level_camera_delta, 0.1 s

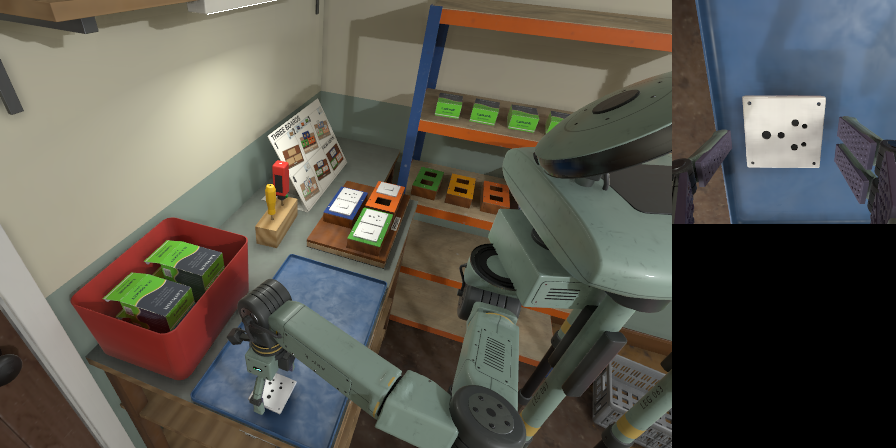R -87 739 416, 1 100 0, 36 0 93, 94. Base. Camera 788, 4 60 80, 100 -6 0

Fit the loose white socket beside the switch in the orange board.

R500511500500500500500 B500500500
